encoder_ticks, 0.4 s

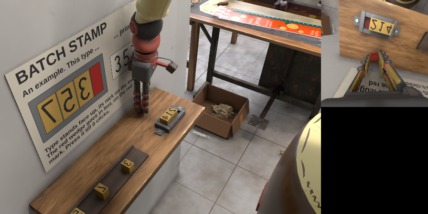R joints 20 44 37 72 4 23 -38, 628 -204 843, 7 0 -100, -26 97 -2, 27. Torso joints 387. Camera 206 385 1476, 39 -63 -67, -85 -52 0
2271,2548,2470,2867,2094,2308,1612,27,387

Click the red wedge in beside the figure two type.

2286,2478,2474,2915,2097,2333,1455,19,387
